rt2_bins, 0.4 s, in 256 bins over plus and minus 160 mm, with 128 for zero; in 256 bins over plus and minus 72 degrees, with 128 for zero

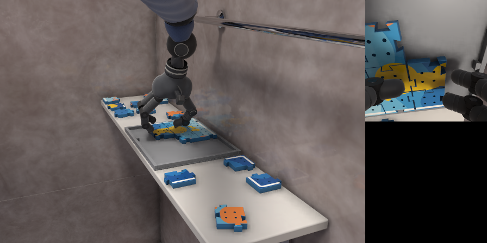R 728 -116 41, -7 35 -94, -99 10 12, 54, tips 0 -39 161, 15 43 173, -15 33 162. Base. Camera 393 -1073 403, 36 87 -33, 92 -38 0

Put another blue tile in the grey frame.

0 128 129 131 128 128 128 167 128 128 128 128 124 123 128 129 129 128 128 128
